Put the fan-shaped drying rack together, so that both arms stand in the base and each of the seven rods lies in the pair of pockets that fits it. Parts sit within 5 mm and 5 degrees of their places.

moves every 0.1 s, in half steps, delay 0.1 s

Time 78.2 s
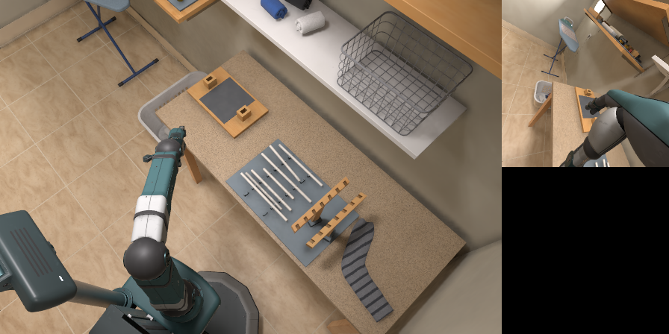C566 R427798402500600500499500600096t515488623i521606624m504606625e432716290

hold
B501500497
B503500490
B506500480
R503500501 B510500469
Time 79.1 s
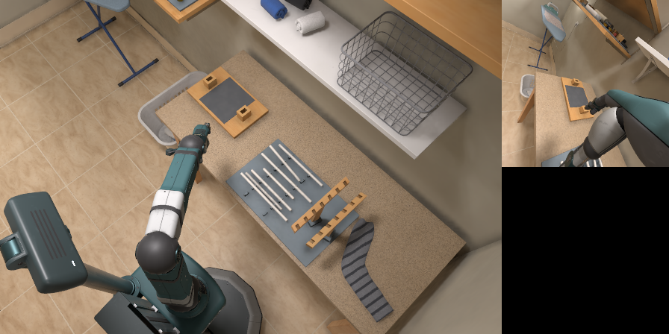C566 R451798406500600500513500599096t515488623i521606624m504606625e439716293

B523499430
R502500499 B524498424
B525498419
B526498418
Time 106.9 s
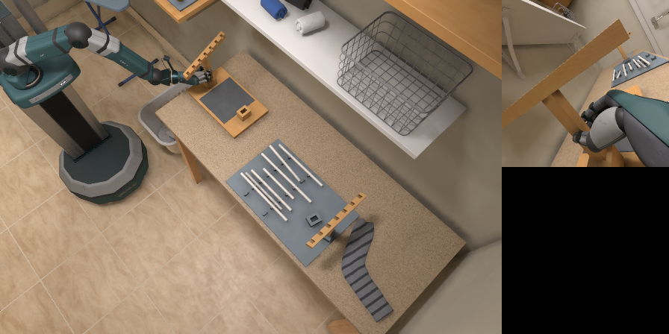C566 R439849531573520565566500425011t516533624i522559625m504559625e326773514

hold
hold
hold
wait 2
R498500501
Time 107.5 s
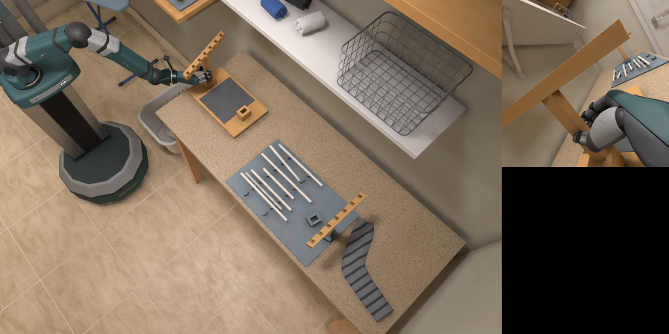C566 R438849531573520565566500425011t515533624i522559625m504559625e326772514

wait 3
R500502500
R500506500
R500506500
R498508501
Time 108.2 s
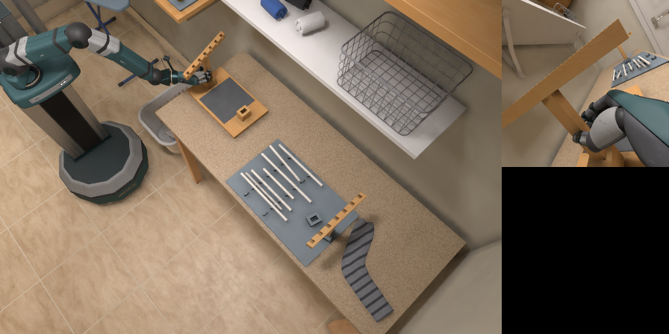C566 R438850531573520565566500425011t516533624i522559625m504559625e326773515

R498510501
R498514501
R500514500
R500516500499500503500
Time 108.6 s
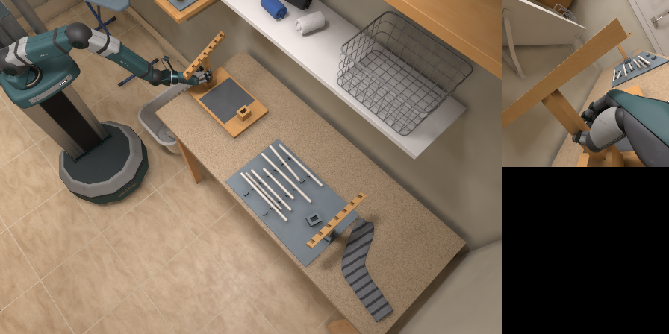C566 R438850531574519565566500425011t516533624i522559625m504559625e326774515

R500518500
hold
Rm500486493
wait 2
R498514501
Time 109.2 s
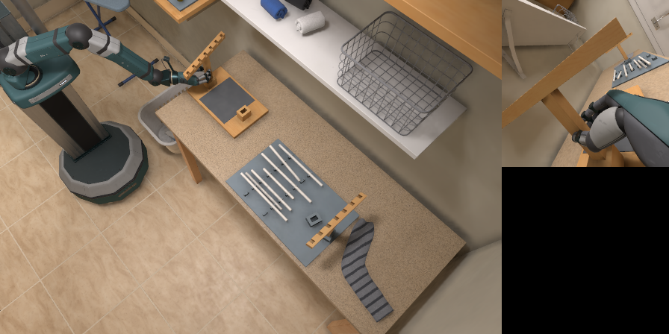C566 R438850531574519565566499425011t517533624i522559625m504559625e326774515

R498508501
R500506500
R500502500
hold
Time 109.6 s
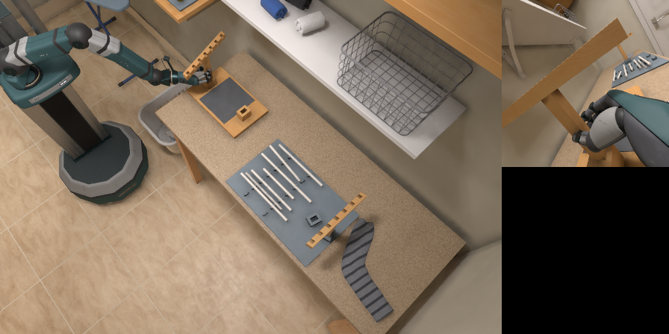C566 R438850531574520565566500425011t516533624i522559625m503559625e326774515

hold
R498500501
R498498501
R500496500
Rm502485493
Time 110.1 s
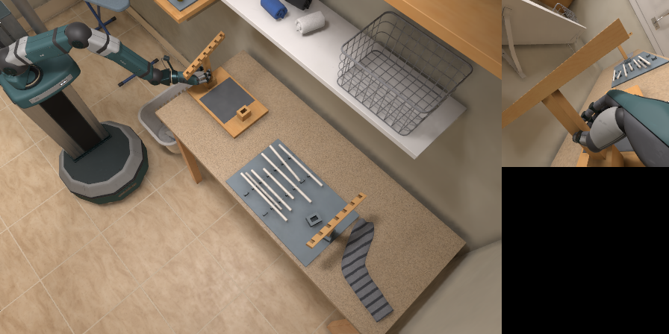C566 R438849531573520565566500425011t516533624i522559625m503559625e326773515

R500496500
hold
hold
Rm500486493
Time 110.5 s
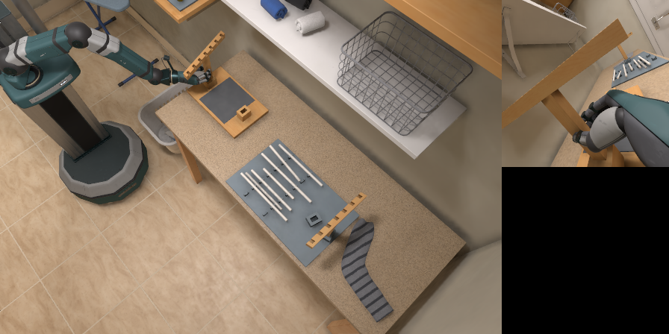C566 R439849531573520565566500425011t516533624i522559625m505560625e326772515

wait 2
R499500498
R497502499
R498504501
hold
R500502500
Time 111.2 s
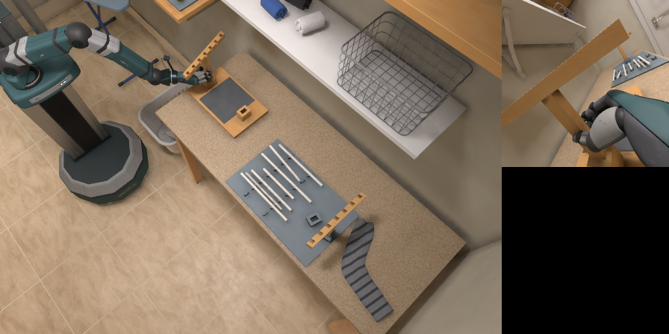C566 R438850531573520565566500425011t516533624i522559625m505560625e326773515

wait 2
Rt502522492i498486495m500493497
Rt499500500i500499500m500499500
Rt500498500i500502500m500502500
Rt500496500i501504500m500504500
Rt500491499i500510499m500511499
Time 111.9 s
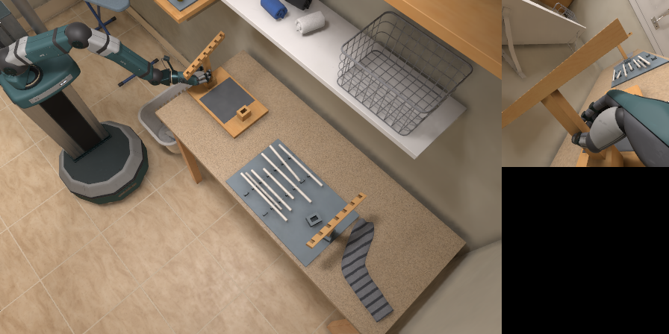C566 R438850531573520565566500425016t516530625i522561626m505561626e326773515

Rt499481499i500521499m500519499
Rt499486500i500516500m500515500
Rt499492500i500509500m499508500
Rt500499500
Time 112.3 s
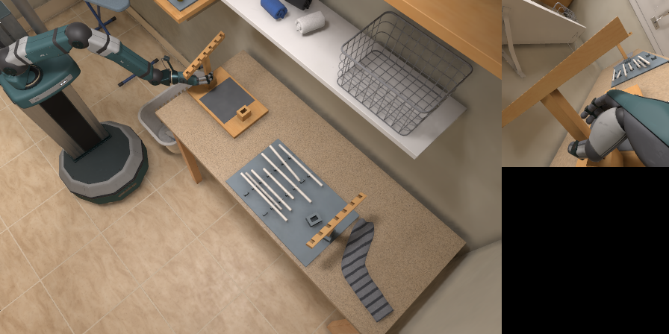C566 R438850531573520565566500425049t515515624i522579625m505578625e326773515

Ri499499500
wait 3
R488500490
R471500479500502500500
R453498466500504500500
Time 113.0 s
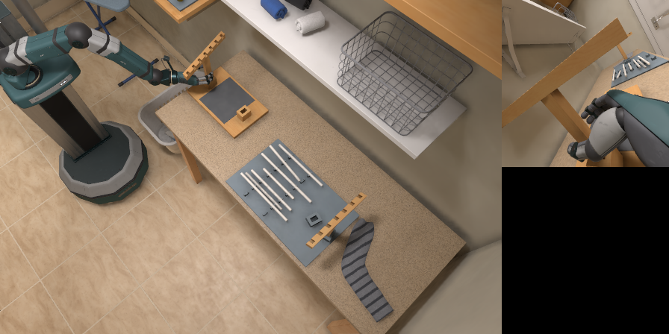C566 R438850530574520565566500425048t515515624i521578625m504578625e326772514

R440498460500506500500
R428498463500506500500
R420498470
R416500487
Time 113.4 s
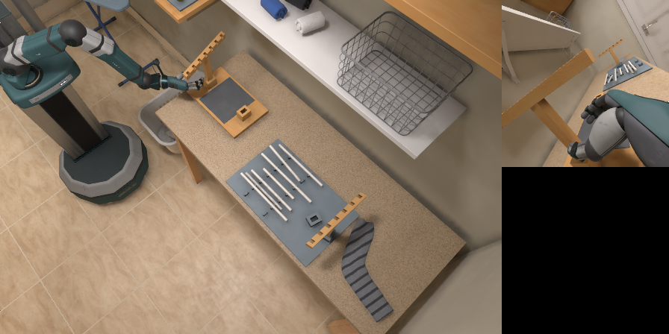C566 R426850523576520562563500422048t515515624i521578625m504578625e323765511

R413502501
R411504514
R412502522499496498500
R416502531499494498500
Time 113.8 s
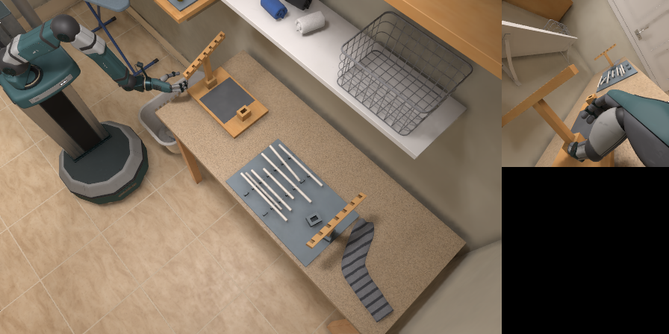C566 R407850521576521561563500422048t515515624i521578625m504578625e320759511

R419502541500492500500
R422502548502490499500
R424500554502488499500
R427502557500486500500
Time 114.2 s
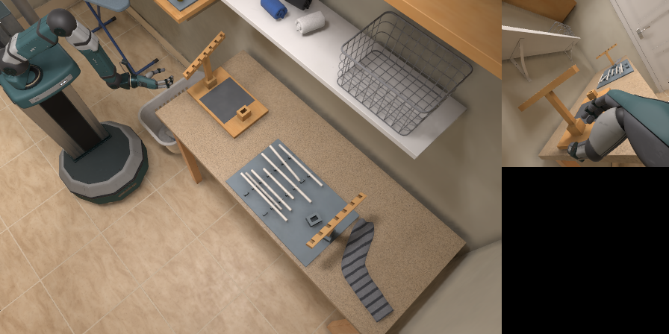C566 R390850529573521565567500425048t515515624i521578625m504578625e318755514

R428504559500486500500
R431504560500484500500
R433500561500484500500
R443498558500484500500
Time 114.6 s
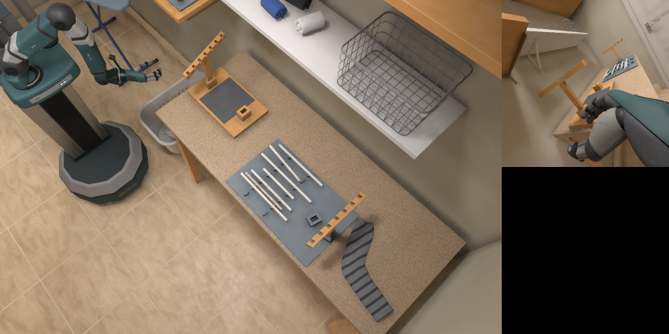C566 R375851540566521572573500432048t515515624i521578625m504578625e316755521

R454498549502486499500
R470500535502490499500
R482500522500494500500
R492500512
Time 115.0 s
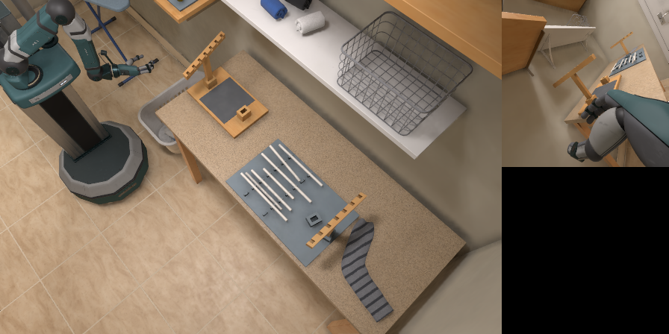C566 R365850550560521578579500439048t515515624i521578625m504578625e315754527

hold
hold
hold
B501500500
